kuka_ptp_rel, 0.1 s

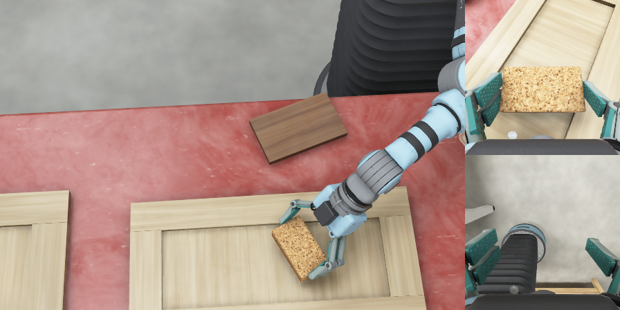R joints 70 0 46 0 -115 0, 552 -212 1026, 0 0 -100, 0 -100 0, 120. L joints 14 70 51 73 -50 -12, 398 713 967, 56 28 -78, 45 -89 0, 109. Torso joints 389. Camera 518 1169 2298, 0 -44 -90, -100 5 -2

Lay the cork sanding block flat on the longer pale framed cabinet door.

R: PTP_REL {A1 -0.03, A2 0.00, A3 0.08, A4 0.00, A5 -0.05, A6 0.00}
L: PTP_REL {A1 1.46, A2 -1.23, A3 -2.47, A4 -0.58, A5 0.66, A6 -1.74}
L: GRIP(100.0)
